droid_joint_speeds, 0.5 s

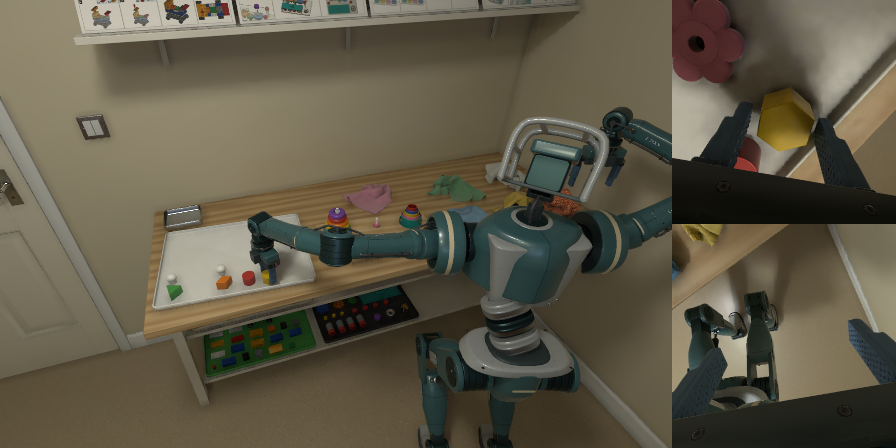R joints 0 121 39 115 -44 106 -137, 285 -303 289, 0 0 -100, 0 -100 0, 110. L joints 58 117 -80 70 -70 78 -102, 133 746 32, -1 0 -100, -81 -58 0, 56. Torso joints 255. Base. Camera -792 504 909, 81 1 -59, 1 -100 -1

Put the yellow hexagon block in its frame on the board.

[0.00, 0.00, 0.00, 0.00, 0.00, 0.00, 0.00, 0.00, 0.00, 0.00, 0.00, 0.00, 0.00, 0.00, 0.00, 0.56, 0.000, 0.000, 0.000, 0.000]
